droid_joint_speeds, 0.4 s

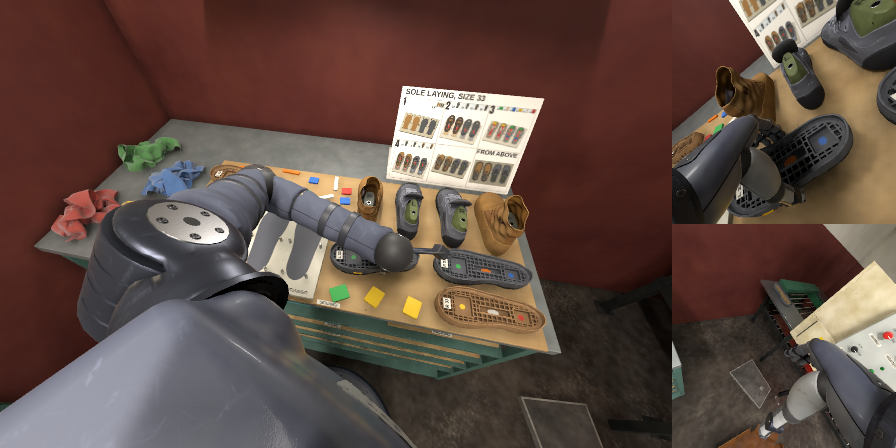R joints 74 91 -49 127 73 -91 57, 423 -421 364, 0 0 -100, 91 -42 0, 96, tips 15 -12 123, 21 106 124, 4 106 125, -13 107 122, -28 104 102. L joints 45 43 -80 122 18 -105 115, 429 201 45, 0 0 -100, -73 -68 0, 81, tips 15 1 124, 21 -96 126, 4 -94 125, -12 -95 121, -28 -96 107. Torso joints 799. Base. Head 45 53. Camera 103 52 641, 42 42 -80, 70 -71 0

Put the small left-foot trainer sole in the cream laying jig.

[0.00, 0.00, 0.00, 0.00, 0.00, 0.00, 0.00, 0.00, 0.000, 0.000, 0.000, 0.000, 0.000, 0.000, 0.000, 0.000, 0.000, 0.000, 0.000, 0.000, 0.000, 0.000, 0.000, 0.00, 0.00, 0.00, 0.00, 0.00, 0.00, 0.00, 0.21, 0.000, 0.000, 0.000, 0.000, 0.011, 0.000, 0.000, -0.001, 0.003, 0.000, -0.005, 0.000, 0.001, 0.025, 0.006, 0.000, 0.000, 0.000, 0.000, 0.00, 0.00]
